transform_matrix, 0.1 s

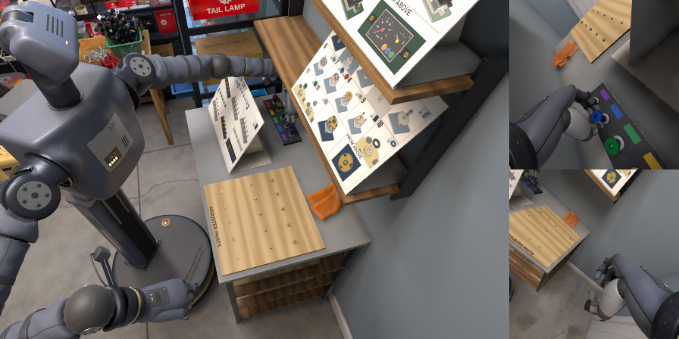R 441 -300 352, 0 0 -100, 76 65 0, 11, tips 17 28 107, 17 66 108, 6 43 74, -10 40 66, -21 39 60. L 482 603 69, -7 12 -99, -50 85 14, 20, tips 15 -29 124, 24 -65 125, 6 -64 125, -10 -43 56, -22 -42 51. Base. Camera 661 -401 1082, -19 55 -81, 95 31 -1
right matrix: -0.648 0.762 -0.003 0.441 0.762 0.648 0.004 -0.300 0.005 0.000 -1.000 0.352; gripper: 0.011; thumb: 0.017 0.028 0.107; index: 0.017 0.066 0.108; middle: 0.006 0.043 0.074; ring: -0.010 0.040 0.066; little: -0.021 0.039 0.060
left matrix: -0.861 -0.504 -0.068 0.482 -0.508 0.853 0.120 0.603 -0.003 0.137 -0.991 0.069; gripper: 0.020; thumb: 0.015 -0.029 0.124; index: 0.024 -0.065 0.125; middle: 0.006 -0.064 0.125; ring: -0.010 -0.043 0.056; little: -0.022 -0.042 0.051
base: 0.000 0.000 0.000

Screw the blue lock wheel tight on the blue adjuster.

right matrix: -0.648 0.762 -0.003 0.442 0.762 0.648 0.005 -0.300 0.006 0.000 -1.000 0.352; gripper: 0.012; middle: 0.006 0.043 0.073; little: -0.021 0.039 0.059
left matrix: -0.860 -0.505 -0.070 0.482 -0.510 0.852 0.122 0.603 -0.002 0.140 -0.990 0.069; gripper: 0.006; thumb: 0.014 -0.033 0.123; index: 0.023 -0.063 0.124; middle: 0.007 -0.063 0.125; ring: -0.010 -0.042 0.059; little: -0.022 -0.041 0.053
